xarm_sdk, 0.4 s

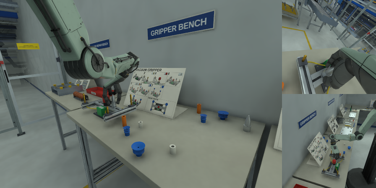R 556 84 952, 0 0 -100, -13 99 0, 31, tips 20 31 148, 31 81 149, 8 81 149, -13 49 80. Base. Camera -126 -319 1193, 92 31 -26, 30 -95 -7
arm.set_servo_cartesian([556.0, 84.3, 951.6, 179.8, 0.0, -172.4])
arm.set_gripper_position(229)
arm.move_thumb(19.5, 31.1, 148.5)
arm.move_index(31.1, 81.3, 149.4)
arm.move_middle(7.9, 81.1, 149.3)
arm.move_ring(-13.4, 48.6, 79.7)
base.move(0.0, 0.0, 0.0)

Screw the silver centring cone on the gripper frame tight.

arm.set_servo_cartesian([555.1, 84.1, 951.8, 180.0, -0.4, -172.5])
arm.set_gripper_position(206)
arm.move_thumb(19.5, 34.1, 148.5)
arm.move_index(31.1, 79.3, 149.5)
arm.move_middle(7.9, 78.1, 149.3)
arm.move_ring(-13.4, 48.6, 79.8)
